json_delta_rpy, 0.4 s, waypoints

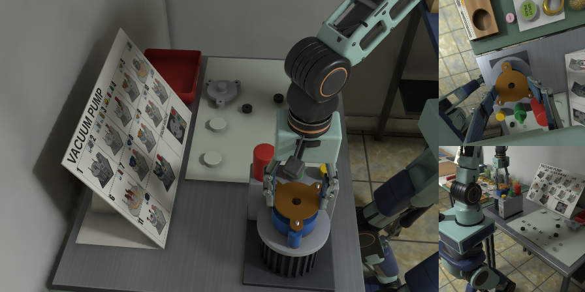R 437 143 199, 0 0 -100, 98 -18 0, 78. Base. Camera 602 641 873, -4 -68 -73, -100 9 -2

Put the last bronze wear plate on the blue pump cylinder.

{"arm": {"position": {"x": -1.0, "y": 0.2, "z": -5.1}, "rotation": {"roll": -0.1, "pitch": -0.1, "yaw": 0.1}, "grip": 0.50}, "base": {"forward": 0.1, "left": 0.0, "turn_left": 0.0}}
